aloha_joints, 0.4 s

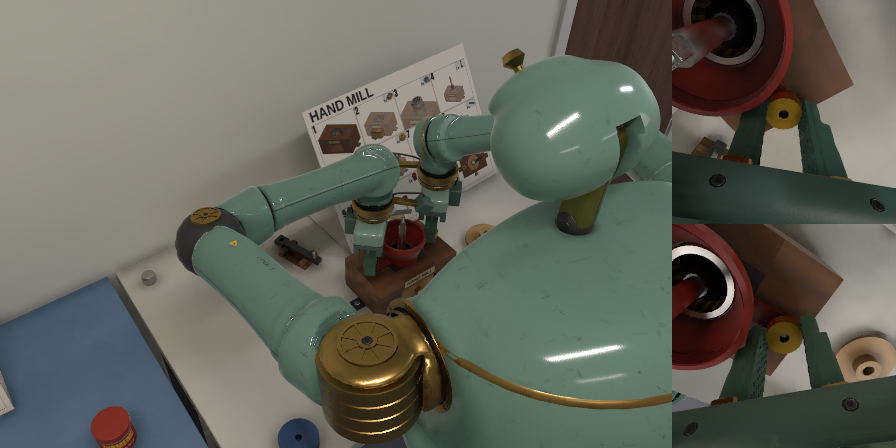R joints 85 30 -85 105 113 -110 57, 459 -103 898, 1 0 -100, 80 -60 0, 28. L joints 92 19 -94 102 114 -104 -11, 439 35 898, 0 0 -100, -80 60 0, 25. Torso joints 295. Base. Camera -238 424 1731, 66 -31 -69, -45 -89 -2
[1.599, 0.331, -1.634, 1.780, 1.998, -1.810, -0.195, 0.23, 1.489, 0.526, -1.491, 1.835, 1.976, -1.923, 0.995, 0.25, 0.295, 0.000, 0.000, 0.000]

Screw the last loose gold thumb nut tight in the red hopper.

[1.690, 0.320, -1.741, 1.774, 2.011, -1.688, 0.646, 0.37, 1.390, 0.508, -1.370, 1.829, 1.984, -2.062, 0.157, 0.37, 0.295, 0.000, 0.000, 0.000]
